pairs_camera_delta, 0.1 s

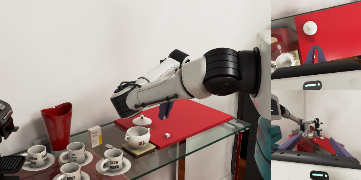R 598 -58 1151, -99 4 16, 14 -29 95, 128. L 112 100 1347, -16 80 58, 83 -21 52, 14. Camera 638, -2 -94 -34

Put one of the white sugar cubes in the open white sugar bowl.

R: position x=+0 y=+0 z=+0 | L: position x=-26 y=-13 z=-40 rotation rx=-0.7 ry=+1.4 rz=+0.6 grip=-14
